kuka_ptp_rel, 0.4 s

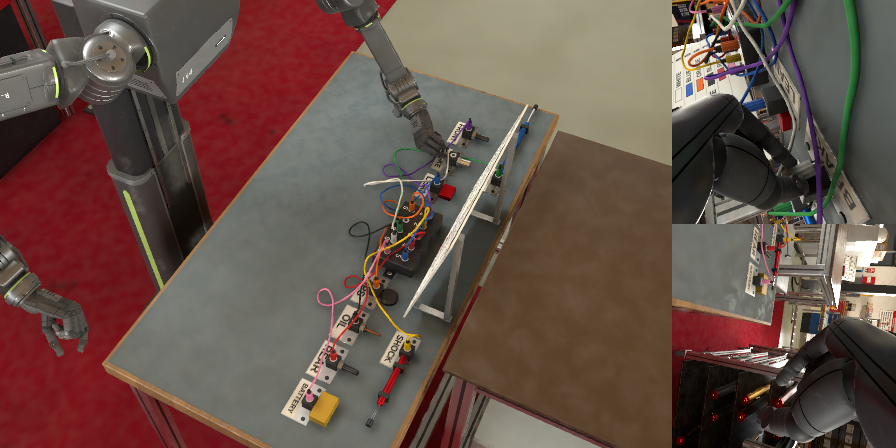R joints 50 122 -130 113 -107 -42 123, 155 -554 238, 44 -55 -71, 78 62 0, 12, tips 13 22 105, 13 57 105, 6 36 62, -8 34 56, -18 33 50. L joints 36 47 -97 47 -136 -39 139, 508 371 33, 81 14 -56, -16 99 0, 2, tips 13 -27 105, 13 -48 106, 6 -37 60, -8 -34 53, -18 -34 48. Torso joints 875. Base. Camera 900 -897 1381, -31 55 -78, 89 46 -3

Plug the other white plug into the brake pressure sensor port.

R: PTP_REL {A1 -0.01, A2 0.01, A3 -0.06, A4 -0.03, A5 -0.06, A6 -0.11, A7 0.04}
R: GRIP(12.5)
L: PTP_REL {A1 1.81, A2 -2.44, A3 -4.70, A4 -7.09, A5 -5.01, A6 -6.71, A7 5.55}
L: GRIP(4.9)
L: SET_thumb({thumb_x 0.7, thumb_y 7.5, thumb_z 1.8})
L: SET_index({index_x -1.2, index_y -7.2, index_z 1.1})
